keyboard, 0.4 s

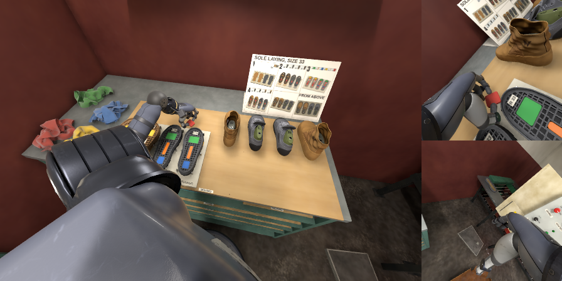R 561 278 -105, 0 100 0, 94 0 34, 96, tips 15 -12 123, 21 106 124, 4 106 125, -13 107 122, -28 104 102. L -97 559 518, 9 100 -3, -63 3 -77, 13, tips 18 -27 107, 18 -65 108, 6 -44 64, -10 -42 57, -21 -41 52. Base. Head 45 53. Camera 642, 0 80 60, 100 0 0

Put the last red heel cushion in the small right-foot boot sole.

L> a80 r1 s55 i6 e21 j3 x13
